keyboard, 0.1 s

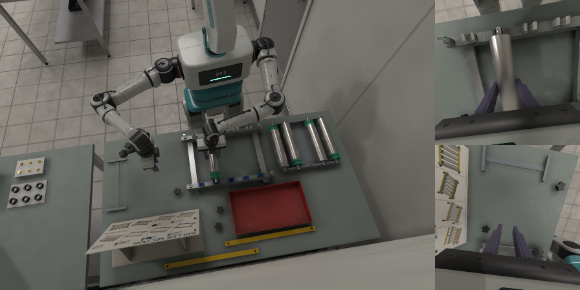R -295 1109 431, 0 100 1, -16 -1 99, 30. L -37 1199 518, 0 100 0, 99 0 15, 49. Base. Camera 2127, -1 90 43, 100 1 0

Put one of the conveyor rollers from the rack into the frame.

L> f3 x10
